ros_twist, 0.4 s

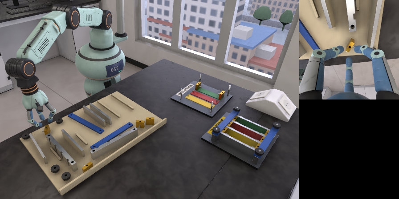R 332 -601 88, 4 5 -100, -66 -75 -6, 30, tips 0 -23 146, 20 11 147, -20 11 147. Base. Camera 1174 -857 733, -55 61 -58, 74 67 0

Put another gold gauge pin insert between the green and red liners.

twist: {linear: {x: -0.012, y: -0.007, z: -0.040}, angular: {x: 0.01, y: -0.01, z: 0.06}}
gripper: {position: 0.030}
thumb: {thumb_x: 0.000, thumb_y: 0.000, thumb_z: 0.000}
index: {index_x: 0.000, index_y: 0.000, index_z: 0.000}
middle: {middle_x: 0.000, middle_y: 0.000, middle_z: 0.000}
cmd_vel: {linear: {x: 0.000, y: 0.000}, angular: {z: 0.000}}
